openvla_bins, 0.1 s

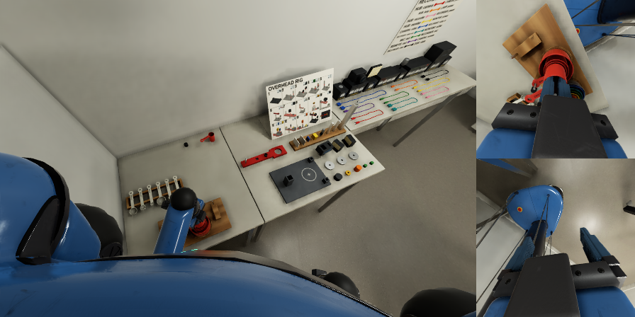R 230 420 626, 0 53 85, 98 18 -11, 94. L -161 242 761, 0 53 85, -36 79 -50, 11. Base. Head 12 58. Camera 898, 0 -53 -85

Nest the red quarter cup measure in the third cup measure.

128 128 128 128 128 128 255 128 129 129 128 128 128 54 128 128 128 128 128
